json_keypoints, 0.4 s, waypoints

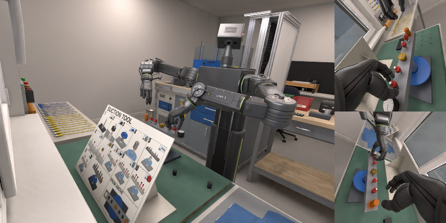R 439 -209 1062, 0 0 -100, 57 82 0, 26, tips 12 20 105, 20 58 105, 5 59 106, -8 34 55, -18 33 49. L 440 7 986, -1 -1 -100, -73 69 0, 25, tips 12 -21 104, 20 -58 106, 5 -58 105, -8 -34 55, -18 -33 50. Base. Camera 998 533 1273, -66 -70 -27, -74 67 8
{"right": {"points": [438.9, -209.1, 1182.1, 426.0, -227.4, 1062.1, 452.2, -189.8, 1062.2], "thumb": [12.2, 20.0, 104.6], "index": [20.4, 58.3, 105.4], "middle": [5.2, 58.6, 105.8], "ring": [-8.3, 33.6, 55.4], "little": [-18.2, 33.4, 49.5]}, "left": {"points": [441.4, 8.8, 1106.4, 423.4, 22.8, 986.4, 456.1, -8.1, 986.4], "thumb": [12.3, -20.7, 104.4], "index": [20.1, -58.3, 105.5], "middle": [5.4, -58.4, 105.4], "ring": [-8.2, -33.7, 55.0], "little": [-17.6, -32.6, 49.6]}, "base": [0.0, 0.0, 0.000]}

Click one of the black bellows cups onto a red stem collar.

{"right": {"points": [454.5, -254.9, 1143.1, 441.4, -275.5, 1023.0, 467.9, -233.4, 1023.2], "thumb": [12.2, 18.0, 104.6], "index": [20.4, 60.3, 105.4], "middle": [5.2, 60.6, 105.8], "little": [-18.0, 33.4, 49.1]}, "left": {"points": [453.4, 23.4, 1141.9, 434.5, 36.2, 1022.0, 467.8, 5.8, 1022.0], "thumb": [12.3, -20.9, 104.5], "middle": [5.4, -58.8, 105.4], "ring": [-8.3, -33.6, 54.6], "little": [-17.3, -32.6, 49.7]}, "base": [0.0, 0.1, 0.000]}
